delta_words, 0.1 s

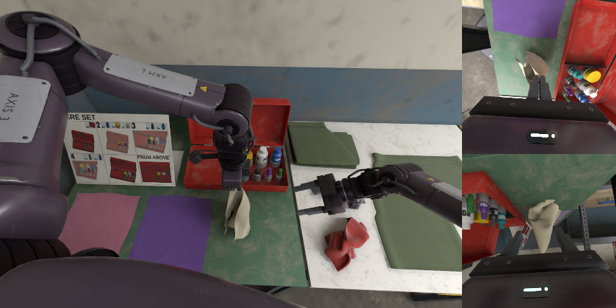R 217 605 285, -85 53 3, -3 -1 -100, 70. L 2 521 292, 0 100 0, 3 0 100, 2. Base. Head 17 52. Camera 757, 0 79 62, 100 0 0

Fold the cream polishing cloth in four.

R right 4 up 9 tipleft 4 L up 31 tipaway 0 close 2 B500500500 E500500
